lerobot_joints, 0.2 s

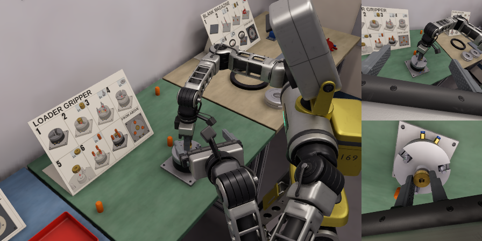R joints 89 29 -90 105 -91 90 -102, 411 -75 118, 0 0 -100, 3 100 0, 28. L joints 42 56 17 121 -60 86 -6, 342 223 423, 37 -88 -30, -92 -40 5, 110. Torso joints 426. Base. Camera 306 822 990, 11 -76 -64, -99 -13 -1
{"right_j1.pos": 89.4, "right_j2.pos": 28.8, "right_j3.pos": -89.8, "right_j4.pos": 104.7, "right_j5.pos": -90.8, "right_j6.pos": 90.3, "right_j7.pos": -102.2, "right_grip.pos": 25, "left_j1.pos": 41.9, "left_j2.pos": 55.6, "left_j3.pos": 17.1, "left_j4.pos": 120.8, "left_j5.pos": -60.3, "left_j6.pos": 85.8, "left_j7.pos": -5.5, "left_grip.pos": 100, "t1.pos": 425.6, "forward.pos": 0.0, "left.pos": 0.0, "turn_left.pos": 0.0}

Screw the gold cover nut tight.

{"right_j1.pos": 90.0, "right_j2.pos": 29.1, "right_j3.pos": -90.2, "right_j4.pos": 104.9, "right_j5.pos": -90.4, "right_j6.pos": 89.6, "right_j7.pos": -75.8, "right_grip.pos": 0, "left_j1.pos": 42.2, "left_j2.pos": 55.7, "left_j3.pos": 16.9, "left_j4.pos": 120.7, "left_j5.pos": -60.2, "left_j6.pos": 85.7, "left_j7.pos": -5.4, "left_grip.pos": 100, "t1.pos": 424.7, "forward.pos": 0.0, "left.pos": 0.0, "turn_left.pos": 0.0}
